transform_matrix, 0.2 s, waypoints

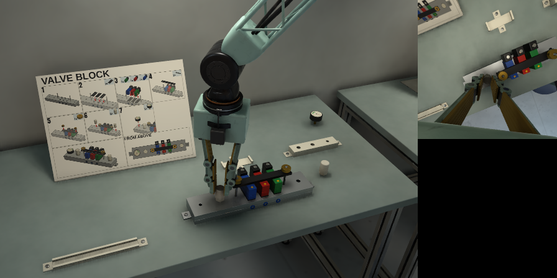R 607 -432 86, 0 0 -100, -85 53 0, 23. Camera 928 338 823, -28 -76 -58, -94 34 1
matrix: -0.530 -0.848 -0.004 0.607 -0.848 0.530 0.003 -0.432 0.000 0.005 -1.000 0.086; gripper: 0.023

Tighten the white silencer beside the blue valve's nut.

matrix: -0.602 -0.799 -0.004 0.607 -0.799 0.602 0.003 -0.432 0.000 0.005 -1.000 0.086; gripper: 0.000
